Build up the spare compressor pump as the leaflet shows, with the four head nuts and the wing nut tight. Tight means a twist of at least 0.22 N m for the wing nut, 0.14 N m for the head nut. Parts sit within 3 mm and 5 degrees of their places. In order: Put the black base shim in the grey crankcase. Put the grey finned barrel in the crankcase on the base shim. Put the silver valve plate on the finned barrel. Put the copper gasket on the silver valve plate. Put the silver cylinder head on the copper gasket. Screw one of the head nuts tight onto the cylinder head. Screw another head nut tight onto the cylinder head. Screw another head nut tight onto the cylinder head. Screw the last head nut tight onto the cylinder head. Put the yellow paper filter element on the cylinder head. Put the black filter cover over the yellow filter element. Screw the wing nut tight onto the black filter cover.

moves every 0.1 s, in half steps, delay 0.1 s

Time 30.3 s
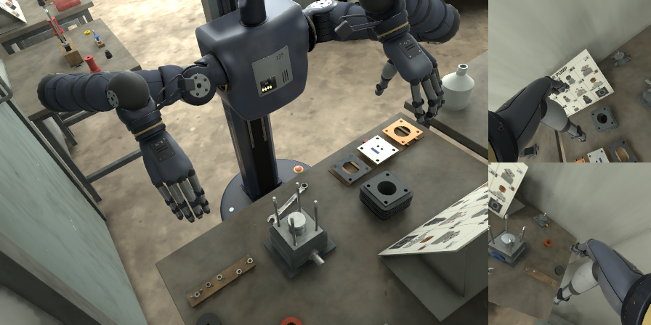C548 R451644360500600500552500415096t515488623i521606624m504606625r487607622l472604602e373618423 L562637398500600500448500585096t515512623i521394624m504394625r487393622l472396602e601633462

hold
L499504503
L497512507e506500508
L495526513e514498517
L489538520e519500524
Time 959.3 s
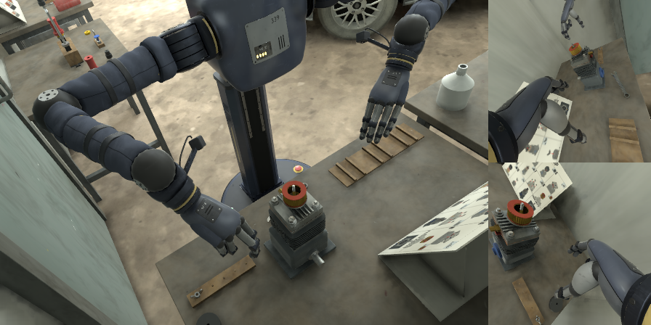C548 R468665341500600500588500453086t515496625i524597626m506597625r490541566l478539560e383614399 L555666416486598487550518585096t515514622i521391623m504391624r487391621l472393600e621624507

R452550458500508500500
R451548461498508501500e500502500
R452544463498506501500
R453544460500506500500
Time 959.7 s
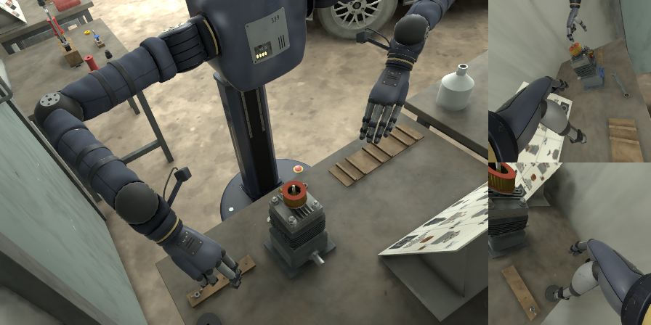C548 R457676331500600500586500449086t515496625i524597626m506597625r490541566l478539560e382616400 L555666416486598487550518585096t515514622i521391623m504391624r487391621l472393600e621623507

R454546461500506500500
R464554469498506501500
R477566482
R486574490
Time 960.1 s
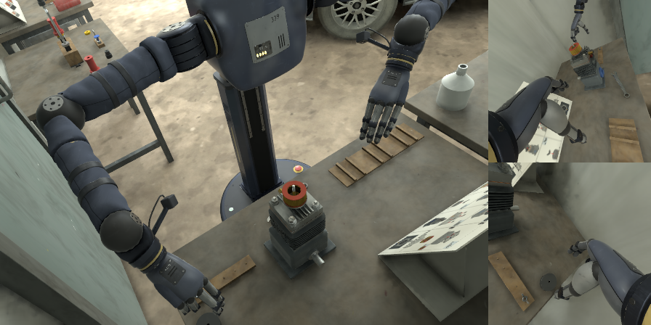C548 R448686323500600500584500445086t515496625i524597626m506597625r490541566l478539560e384617398 L555666416486598487550518585096t515514622i521391623m504391624r487391621l472393600e621623507

R490576492500500500500
R494568495
R496558498e516510484
R498540501
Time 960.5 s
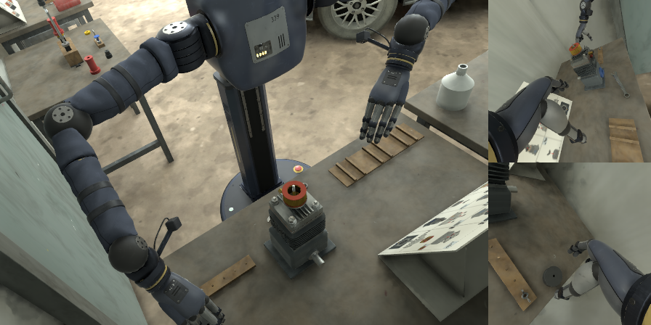C548 R445702322500600501583501445086t515496625i524597626m506597625r490541566l478539560e388621394 L555666416486598487550518585096t515514622i521391623m504391624r487391621l472393600e621623507

R500524500
R500514500
R500504500
hold
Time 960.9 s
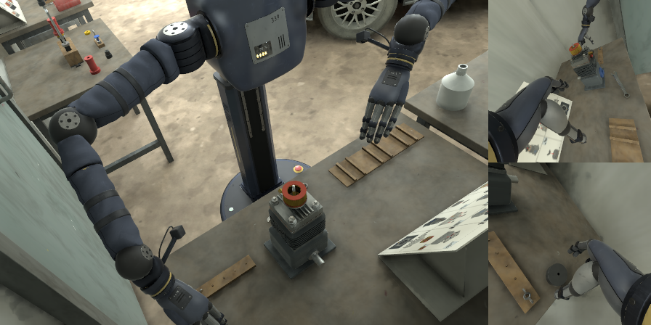C548 R445709321500600500583500445086t515496625i524597626m506597625r490541566l478539560e390622392 L555666416486598487550518585096t515514622i521391623m504391624r487391621l472393600e621624507

hold
hold
R499506498
R498512497t500505501i500498500m500497500r500500499l501500499
R498518497t500502500i500497500l501500500
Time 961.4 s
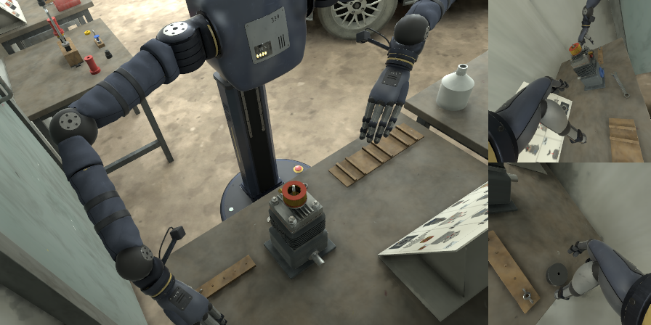C548 R445710321500600500583500445085t515496625i524597626m506597625r490541566l478539560e390622392 L555666416486598487550518585096t515514622i521391623m504391624r487391621l472393600e621624507

R499524496i500499500m500499500
R499530496t500505500i500498500m500497500r500500498l500500499
R498534497t500499500i499500500m500499500r500500501l499500500
R499534498t500503500i500497500m500497500r500499500l500500499
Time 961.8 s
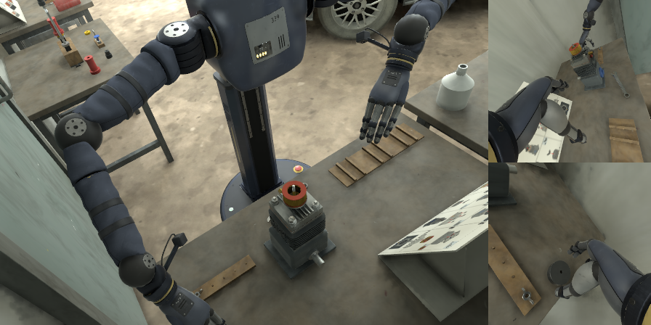C548 R444716320500600500583500445078t515501625i524594626m506594625r490541565l479539559e392625391 L555666416486598487550518585096t515514622i521391623m504391624r487391621l472393600e621624507

R500530500t500497500i500501500m501500500r500500501l500500501
R500520500t500503500i500499500m500498500l501500500
R500512500t500499500i500501500m500501500
R500506500
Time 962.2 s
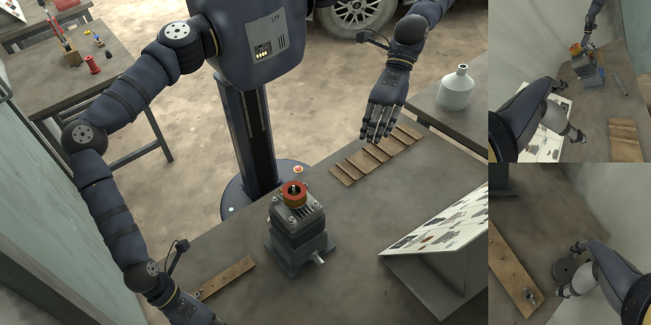C548 R444721320500600500583500445076t515501625i524593626m506592625r490540566l479539559e394628390 L555666416486598487550518585096t515514622i521391623m504391624r487391621l472393600e621624507

hold
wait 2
R500500500
R500504500
R500508500
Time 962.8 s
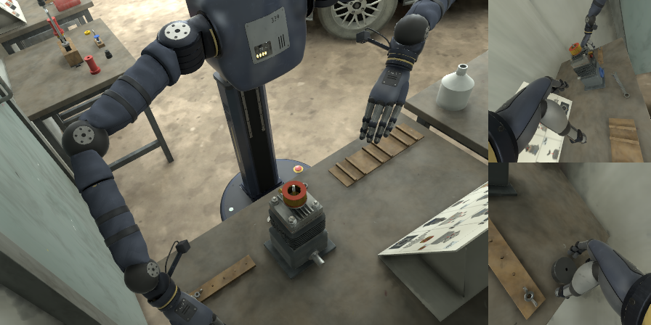C548 R444722320500600500583500445079t515500625i524594626m506593625r490540566l479539559e394629390 L555666416486598487550518585096t515514622i521391623m504391624r487391621l472393600e621624507

R500508500
hold
R498502501
hold
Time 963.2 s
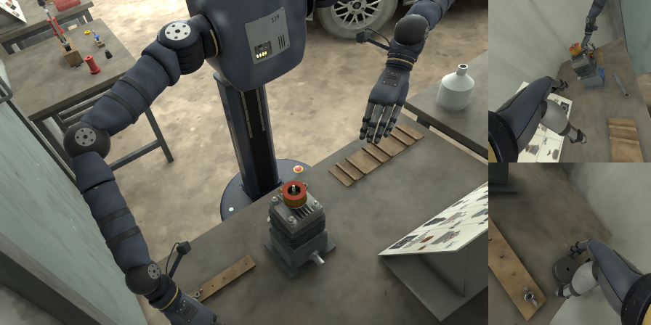C548 R444723320500600500583500445079t515500625i524594626m506593625r490540566l479539559e395630389 L555666416486598487550518585096t515514622i521391623m504391624r487391621l472393600e621624507

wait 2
Rt500502500i500496500m500495500
hold
Ri500496500m500495500
Rt500502500i500496500m500495500
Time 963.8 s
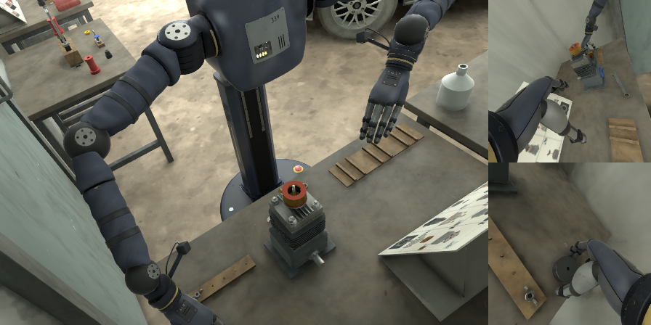C548 R444724320500600500583500445074t515501625i524591626m506590625r490540566l479539559e395630389 L555666416486598487550518585096t515514622i521391623m504391624r487391621l472393600e621624507

Ri500496500m500495500
Ri500496500m500495500
Rt500502500i500496500m500495500
Ri500496500m500495500
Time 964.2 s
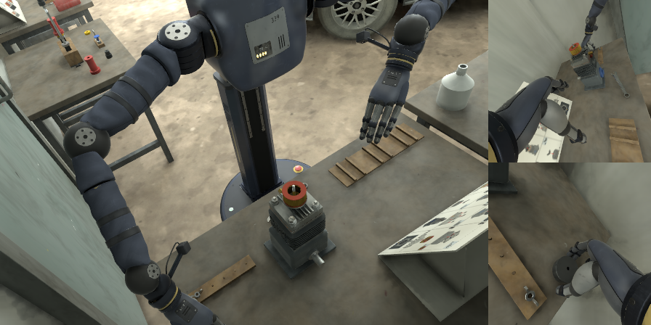C548 R444723320500600500583500445066t515503625i524586626m506584626r490540566l479539559e395630389 L555666416486598487550518585096t515514622i521391623m504391624r487391621l472393600e621624507

Ri500496500m500495500
Rt500501500i500495500m500495500
Ri500495500m500495500
Rt500502500i500495500m500495500
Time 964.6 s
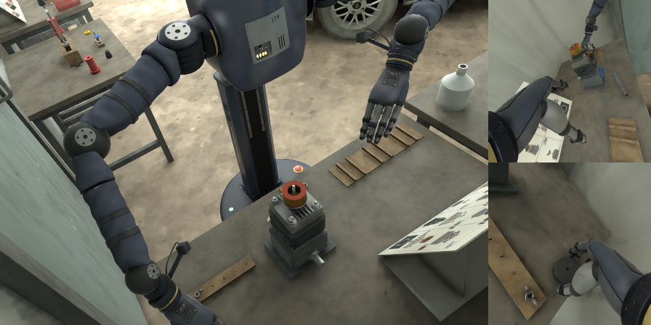C548 R444723320500600500583500445059t515505625i524581626m506578626r490540566l479539559e395630389 L555666416486598487550518585096t515514622i521391623m504391624r487391621l472393600e621624507

Ri500495500m500494500
Rt500498500i500495500m500499500
Rt500497500i500498500
Rt500504500m500497499
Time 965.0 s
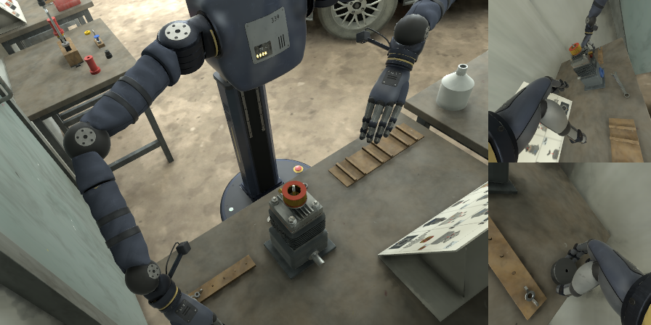C548 R444723320500600500583500445054t515504625i524575626m506573626r490540566l479539559e395630389 L555666416486598487550518585096t515514622i521391623m504391624r487391621l472393600e621624507

Rt500510500i500496499m500494498r500500497l500500498
Rt500514500i499494499m500493498
Rt500512500i499494499r500500497l501500497
Rt501512499i499493498m500493498r500500497
Rr500500497l501500497
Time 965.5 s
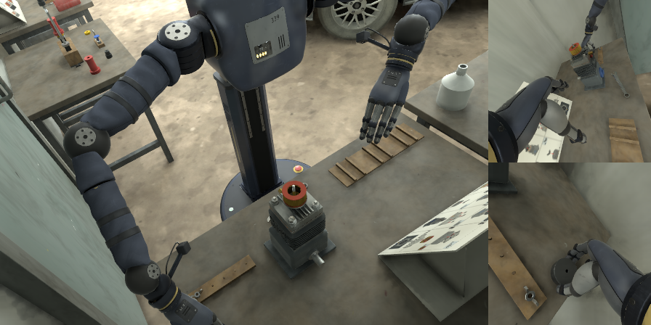C548 R444724320500600500583500445052t515505625i523574625m506572625r490540563l479539557e395630389 L555666416486598487550518585096t515514622i521391623m504391624r487391621l472393600e621624507

Ri500494499r500500497
Rt500513500r500500497l500500498
hold
Rr500501498l500501498
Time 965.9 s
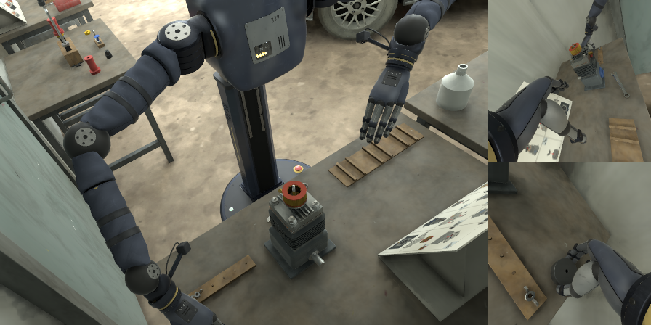C548 R444724320500600500583500445052t515505624i524573625m506571625r490540559l480539554e395630389 L555666416486598487550518585096t515514622i521391623m504391624r487391621l472393600e621624507

hold
hold
R500488500r499501498l500501499
R501476502
R499462503
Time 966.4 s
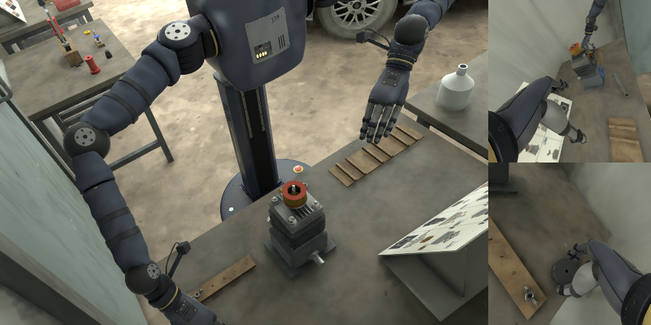C548 R444723320500600500583500445052t515505624i524573625m506571625r490541557l479540552e394629389 L555666416486598487550518585096t515514622i521391623m504391624r487391621l472393600e621624507

R499450503r500502499l499501499
R502436503
R505426507
R507424510e476468519 Le502500499
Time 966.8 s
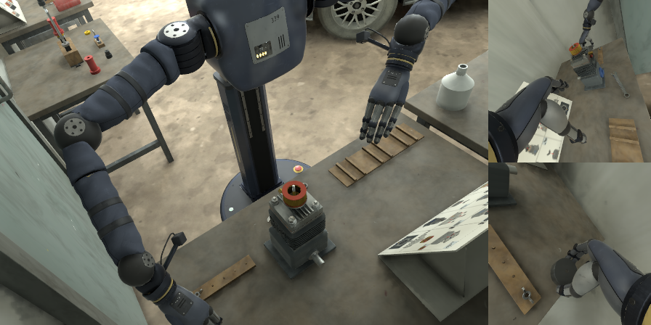C548 R444712321500600500583500445052t515505624i524573625m506571625r490543556l478542551e390624392 L555666416486598487550518585096t515514622i521391623m504391624r487391621l472393600e621624507

R510426515
R516426516
R517428517
R517430515
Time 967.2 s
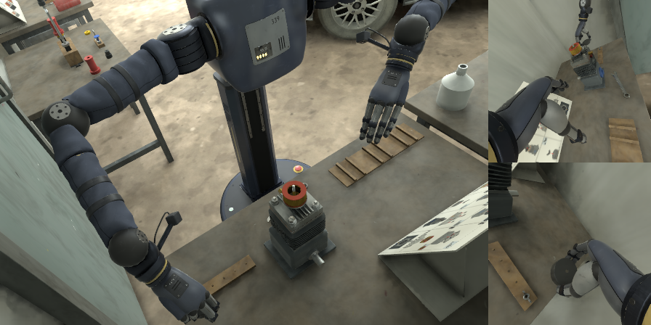C548 R447696323500600500583500445052t515505624i524573625m506571625r490543556l478542550e385619397 L555666416486598487550518585096t515514622i521391623m504391624r487391621l472393600e621624507

R517430515
R525436522
R535442529500498500500
R543446534500496500500
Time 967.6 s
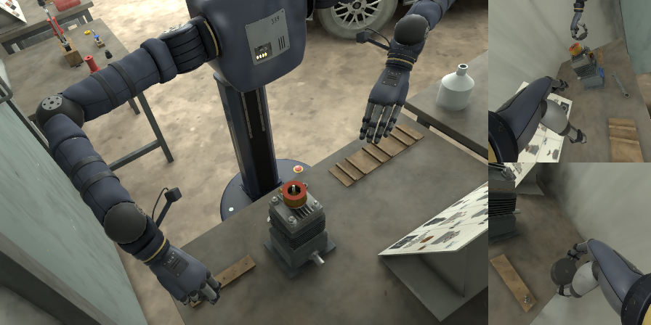C548 R451681327500600500583500445052t515505624i524573625m506571625r490543556l478542550e382618400 L555666416486598487550518585096t515514622i521391623m504391624r487391621l472393600e621624507

R548448535
R549450536502496499500e507482495
R549452539502494499500
R549452539
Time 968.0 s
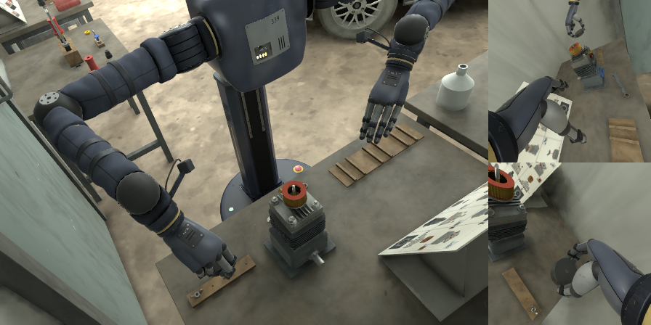C548 R461670335500600500585500447052t515505624i524573625m506571625r490543556l478542550e382615400 L555666416486598487550518585096t515514622i521391623m504391624r487391621l472393600e621623507

R550454541501496502500
R549454539500496500500
R547458540500496500500
R550460541500496500500
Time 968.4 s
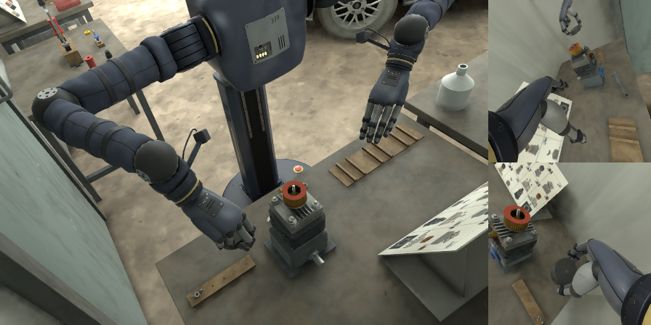C548 R472659343500600500586500449052t515505624i524573625m506571625r490543556l478542550e384612398 L555666416486598487550518585096t515514622i521391623m504391624r487391621l472393600e621623507

R552460540502496499500
R555468540
R556480542500498500500
R558488545e531470481
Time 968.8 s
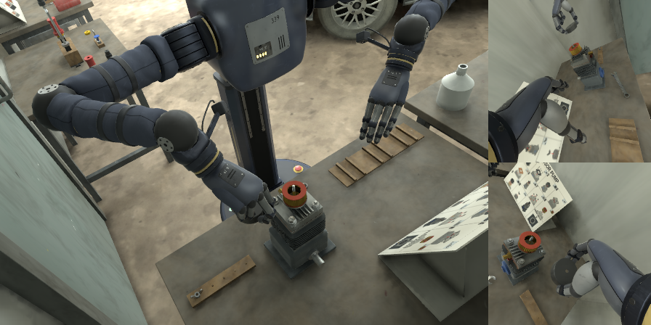C548 R483651352500600500587500451052t515505624i524573625m506571625r490543556l478542550e388608395 L555666416486598487550518585096t515514622i521391623m504391624r487391621l472393600e621623507

R560494548
R563496549
R562498547
R548508537
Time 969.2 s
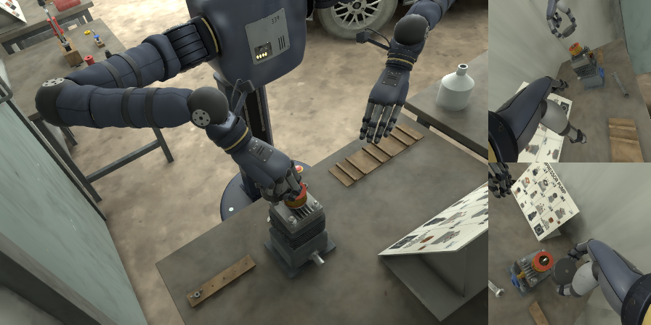C548 R496650362500600500588500452052t515505624i524573625m506571625r490543556l478542550e396602390 L555666416486598487550518585096t515514622i521391623m504391624r487391621l472393600e621623507

R531518527
R515520514
R503520505
R497514499
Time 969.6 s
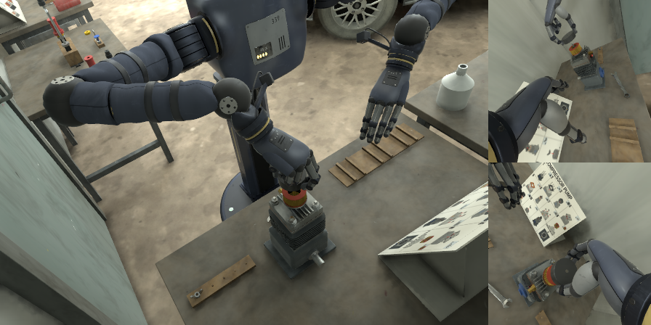C548 R504653368500600500588500452052t515505624i524573625m506571625r490543556l478542550e402600387 L555666416486598487550518585096t515514622i521391623m504391624r487391621l472393600e621623507

hold
hold
hold
R500500500
R500504500
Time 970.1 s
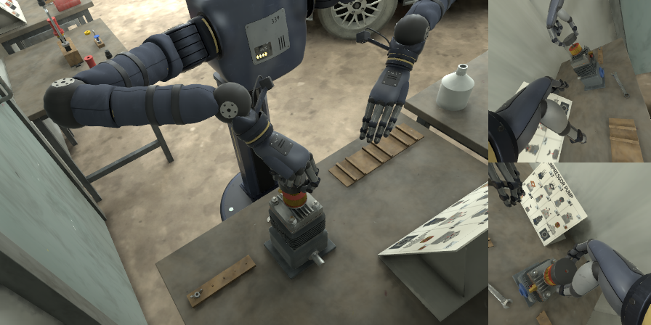C548 R504655368500600500588500452052t515505624i524573625m506571625r490543556l478542550e402601387 L555666416486598487550518585096t515514622i521391623m504391624r487391621l472393600e621623507

R501506502
R501508502
R500510500
R499512498
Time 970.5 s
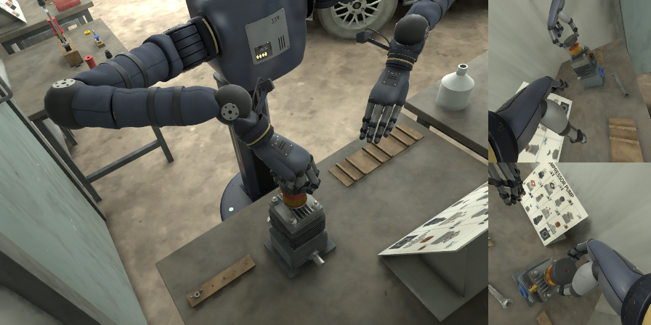C548 R504656368500600500588500452052t515505624i524573625m506571625r490543556l478542550e402601386 L555666416486598487550518585096t515514622i521391623m504391624r487391621l472393600e621623507

R500512500
R500512500
R500508500
R498504501
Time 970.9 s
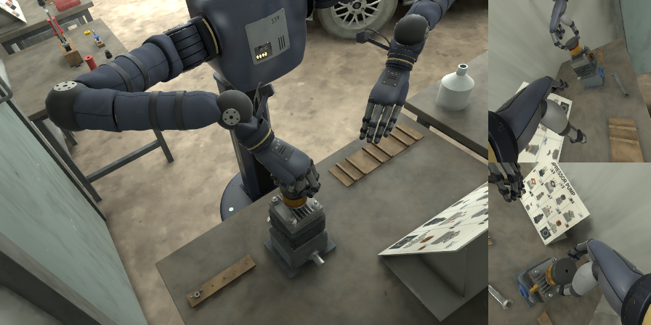C548 R504659368500600500588500452052t515505624i524573625m506571625r490543556l478542550e402602386 L555666416486598487550518585096t515514622i521391623m504391624r487391621l472393600e621623507

R498502501
hold
hold
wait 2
Re503492501
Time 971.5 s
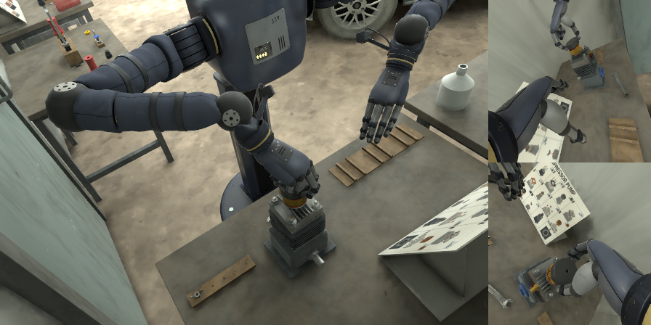C548 R503659368500600500588500452052t515505624i524573625m506571625r490543556l478542550e402603386 L555666416486598487550518585096t515514622i521391623m504391624r487391621l472393600e621623507

R502500499
R502502499
R502502499
R501500497
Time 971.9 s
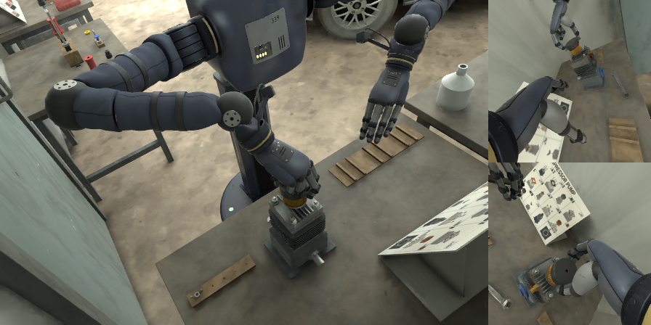C548 R504660368500600500588500452052t515505624i524573625m506571625r490543556l478542550e402602386 L555666416486598487550518585096t515514622i521391623m504391624r487391621l472393600e621623507

R502500499
R500502500
R500502500
R500502500
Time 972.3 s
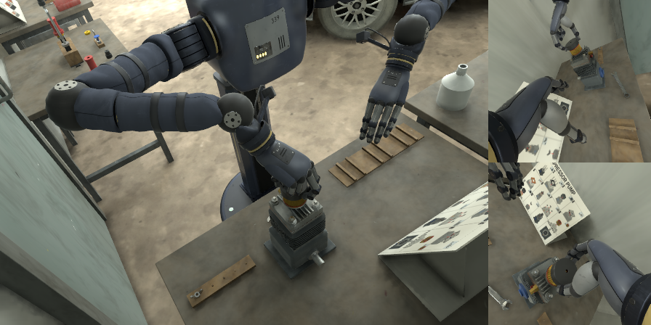C548 R504660368500600500588500452052t515505624i524573625m506571625r490543556l478542550e403602386 L555666416486598487550518585096t515514622i521391623m504391624r487391621l472393600e621623507

R500502500
R500504500
R500506500
hold
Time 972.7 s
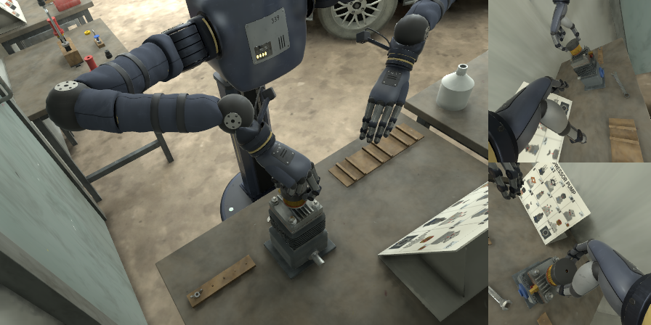C548 R504661368500600500588500452052t515505624i524573625m506571625r490543556l478542550e403602386 L555666416486598487550518585096t515514622i521391623m504391624r487391621l472393600e621623507

R500504500
R500504500
R500500500
hold
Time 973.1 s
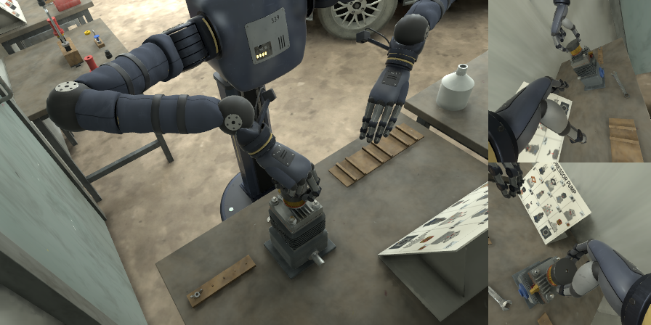C548 R504661368500600500588500452052t515505624i524573625m506571625r490543556l478542550e403603386 L555666416486598487550518585096t515514622i521391623m504391624r487391621l472393600e621623507

hold
hold
hold
hold
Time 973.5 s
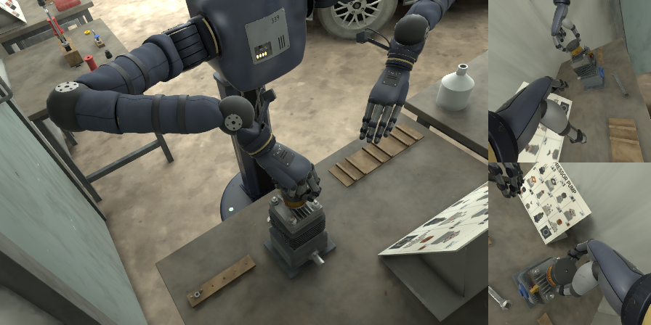C548 R504661368500600500588500452052t515505624i524573625m506571625r490543556l478542550e403603386 L555666416486598487550518585096t515514622i521391623m504391624r487391621l472393600e621623507

hold
hold
R498500501
R498502501
R498504501
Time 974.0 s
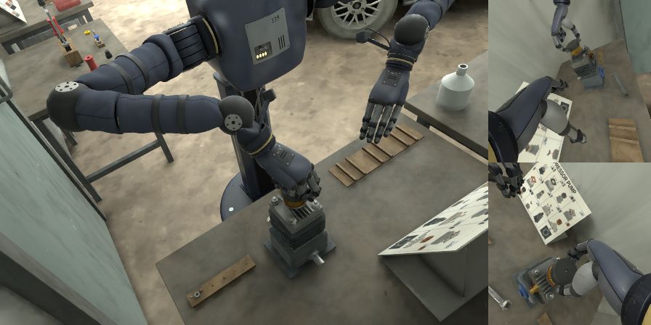C548 R504661368500600500588500452052t515505624i524573625m506571625r490543556l478542550e403603386 L555666416486598487550518585096t515514622i521391623m504391624r487391621l472393600e621623507

R498506501
R500506500
R500506500
R500504500
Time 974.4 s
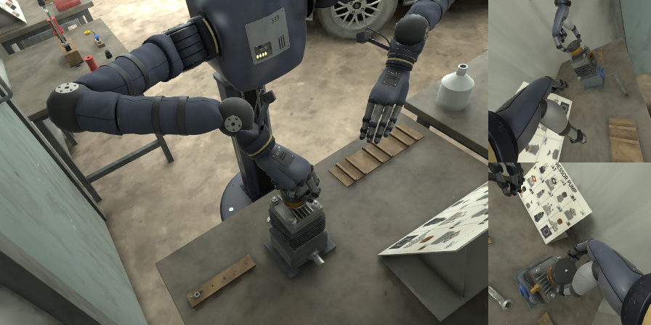C548 R504663368500600500588500452052t515505624i524573625m506571625r490543556l478542550e403603385 L555666416486598487550518585096t515514622i521391623m504391624r487391621l472393600e621623507

R500504500
R502504499
R502504499
R500506500
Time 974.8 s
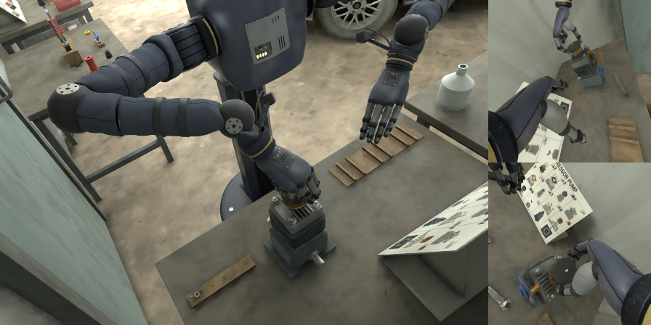C548 R504664368500600500588500452052t515505624i524573625m506571625r490543556l478542550e403603385 L555666416486598487550518585096t515514622i521391623m504391624r487391621l472393600e621623507

R501506502
R501504502
R500502500
R498502501
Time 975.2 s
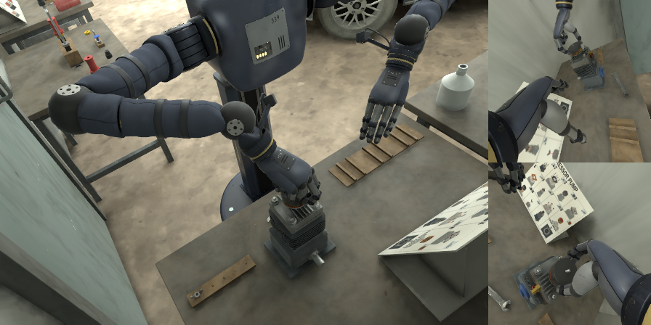C548 R504665368500600500588500452052t515505624i524573625m506571625r490543556l478542550e403604385 L555666416486598487550518585096t515514622i521391623m504391624r487391621l472393600e621623507

R498504501
hold
R500500500
hold
hold
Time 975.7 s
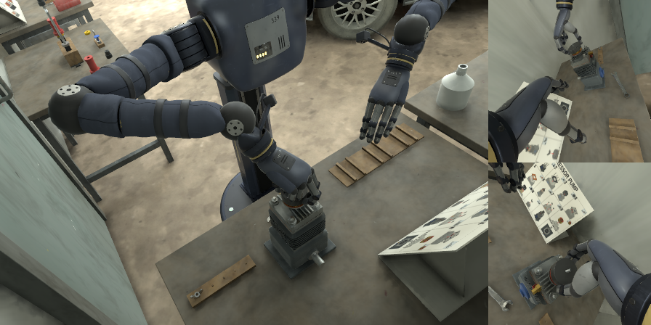C548 R504665368500600500588500452052t515505624i524573625m506571625r490543556l478542550e403604385 L555666416486598487550518585096t515514622i521391623m504391624r487391621l472393600e621623507

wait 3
Rt501512500i499495499m500495499
Rt500505500i499498500m500498500
Rt500499500i500501500m500501500
Rt500498500i500502500m500502500
Rt500497500i500503500m500503500
Rt500496500i500504500m500504500
Rt500492500i500515500m500515500r500499502l500499501
Rt500489499i500519500m500521500r500498506l501498505
Rt500494500i500515500r500499504l501499504
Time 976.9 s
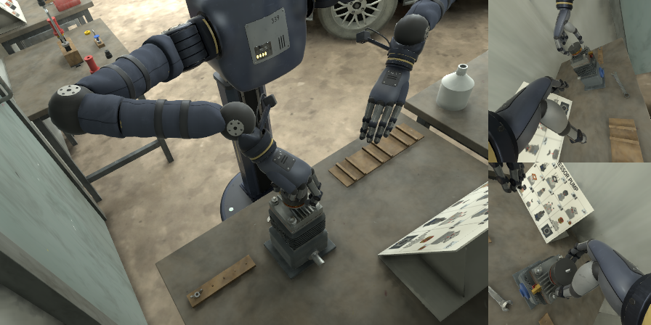C548 R504665368500600500588500452066t515499624i524581626m506579625r490543556l477541551e403604385 L555666416486598487550518585096t515514622i521391623m504391624r487391621l472393600e621623507

Rt500501500r500497504l501499506
Rt500506501r500498504
Rt500505500m500501500l501499504
Rr500500502l500500502
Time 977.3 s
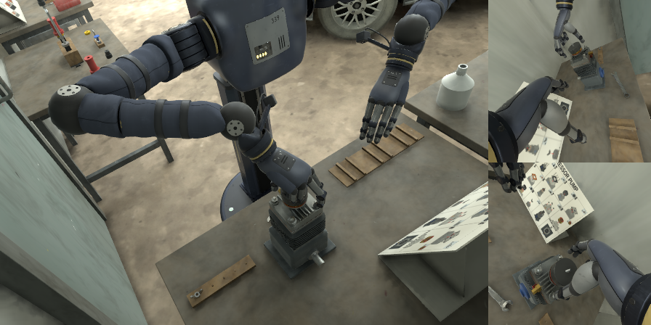C548 R504665368500600500588500452085t515495625i524596626m506596625r490540562l478539557e403604385 L555666416486598487550518585096t515514622i521391623m504391624r487391621l472393600e621623507

Rr500500502l500500501
hold
Rr500501501
Rr500501501
hold
R498494501
R498488501
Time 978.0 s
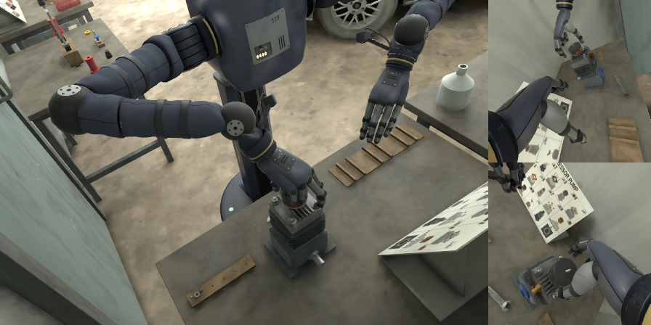C548 R504665368500600500588500452083t515498624i524596626m506596625r490540566l479539559e403604385 L555666416486598487550518585096t515514622i521391623m504391624r487391621l472393600e621623507

R500478500
R502466499
R502456499
R500448500
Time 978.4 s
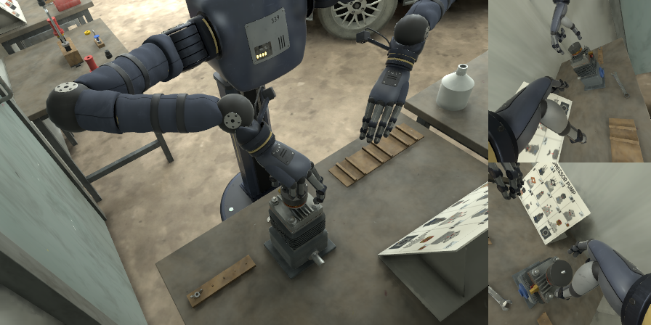C548 R504659368500600500588500452083t515498624i524596626m506596625r490540566l479539559e403603386 L555666416486598487550518585096t515514622i521391623m504391624r487391621l472393600e621623507

R487454495500502500500
R470468484500506500500
R460482481500510500500
R459492482500510500500
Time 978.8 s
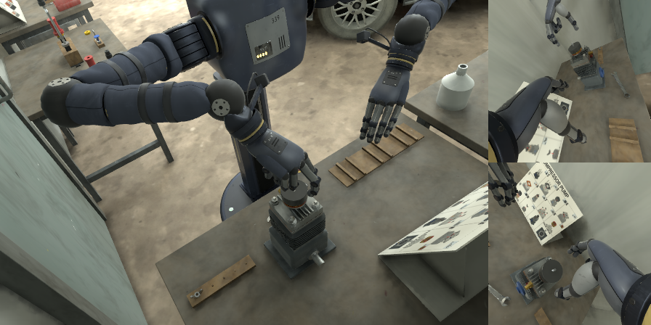C548 R500651366500600500586500449083t515498624i524596626m506596625r490540566l479539559e400601388 L555666416486598487550518585096t515514622i521391623m504391624r487391621l472393600e621623507

R468498488500506500500
R478498493500504500500
R491498497
hold
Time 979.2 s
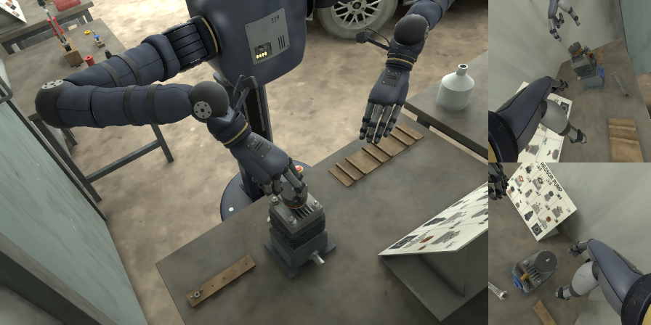C548 R494650363500600500584500445083t515498624i524596626m506596625r490540566l479539559e394604391 L555666416486598487550518585096t515514622i521391623m504391624r487391621l472393600e621623507

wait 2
Rt500498500i498502500m499491499
Rt500495500i495506500m499472490
R500500500t500492499i493508499m499454469
Rt500493499i494506498m500461456
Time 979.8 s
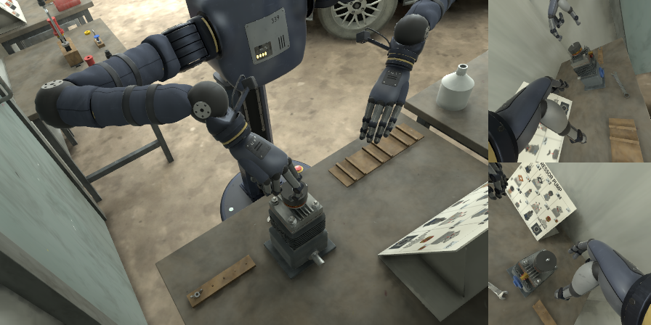C548 R494650363500600500584500445081t515495624i522599626m505583623r490540566l479539559e394604391 L555666416486598487550518585096t515514622i521391623m504391624r487391621l472393600e621623507

Rt500495499
Ri498502499m501495485
Rm501498493
Rm501499495
